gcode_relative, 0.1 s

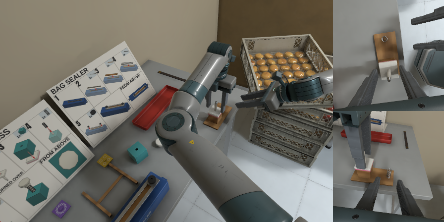R 641 -131 87, 73 32 -60, 41 -91 0, 43. L 682 -23 89, 0 0 -100, -91 -41 0, 55. Camera 180 427 782, 63 -28 -72, -51 -85 -11

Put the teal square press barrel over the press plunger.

T2 G91 G1 X0.5 Y0.5 Z13.6 A0.0 B0.0 C0.0 S57.3
